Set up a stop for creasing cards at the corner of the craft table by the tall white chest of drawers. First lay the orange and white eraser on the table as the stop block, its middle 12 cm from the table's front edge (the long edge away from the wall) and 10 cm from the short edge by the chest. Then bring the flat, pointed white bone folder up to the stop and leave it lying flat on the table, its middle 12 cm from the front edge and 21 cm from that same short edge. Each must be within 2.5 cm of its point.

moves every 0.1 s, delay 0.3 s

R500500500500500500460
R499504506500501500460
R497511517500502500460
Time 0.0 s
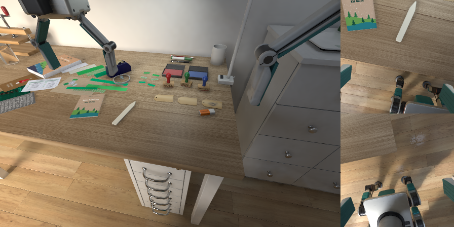C543 R545531283500600500598500482144e620491252 L445545332500600501598500481144e375497288

R495520532500508500500
R494529545500515500460
R493534554500522500460
R493536557501526500460
R492536558501527500460
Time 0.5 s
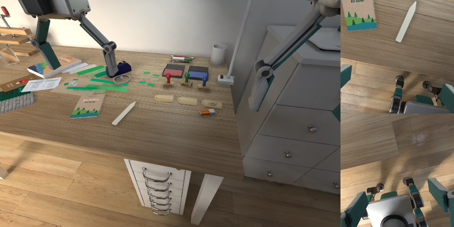C543 R544537292500600500597500474104e618494257 L445545332500600501598500481144e375497289

R492536558501528500478
R492537558501528500500
R492539558501528500500
R492540557502528500500
R493542556502528500500
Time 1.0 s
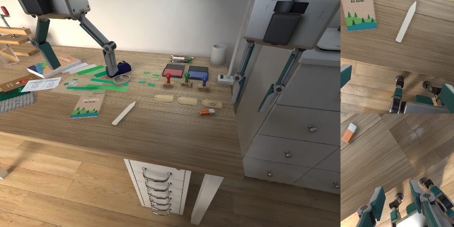C543 R541552317500600499579500439046e608502269 L445545332500600501598500481144e375497288

R493543554502528500500
R494546552501528500500
R494548549501528500500
R494549545501527500500
R494546538502523500500
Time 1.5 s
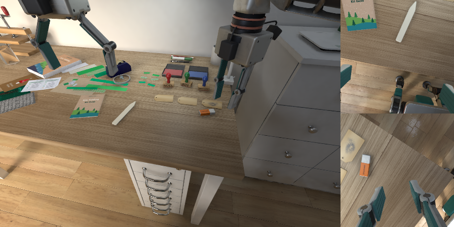C543 R538570340500600499548499412046e596514280 L445545332500600501598500481144e375497288

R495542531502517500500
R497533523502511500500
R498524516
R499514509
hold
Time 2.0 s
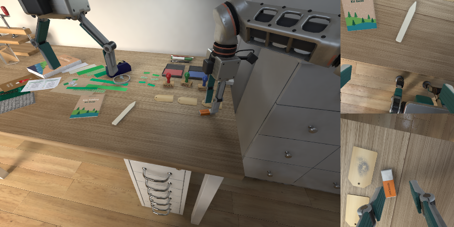C543 R535589355500600499519499402046e583527287 L445545332500600501598500481144e375497288

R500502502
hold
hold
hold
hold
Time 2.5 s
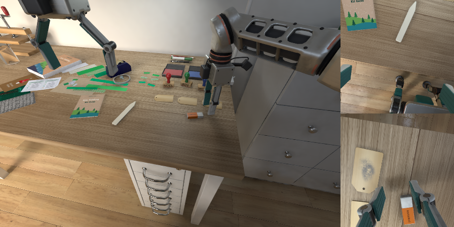C543 R535593358500600500517500401046e581529287 L445545332500600501598500481144e375497289

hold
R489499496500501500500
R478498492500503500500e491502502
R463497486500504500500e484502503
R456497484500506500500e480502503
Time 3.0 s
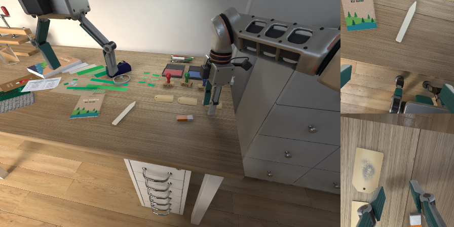C543 R535593358500600500517501401046e581529287 L445545332500600501598500481144e375497288

R456499484500506500500
R461501486500505500500
R472502489500504500500
R481502493
R490501496
